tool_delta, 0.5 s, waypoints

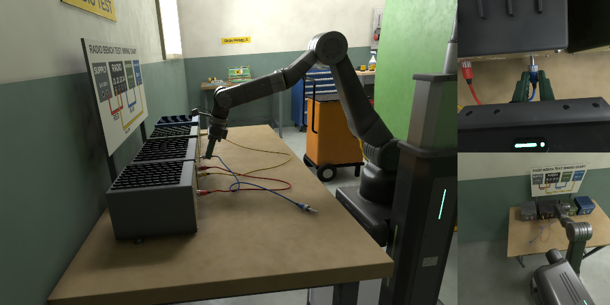R -98 355 1003, -33 94 -3, -9 1 100, 15. Base. Camera 414, -2 33 94, 100 6 0

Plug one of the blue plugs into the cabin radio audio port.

R504500501500500500485 B500500500
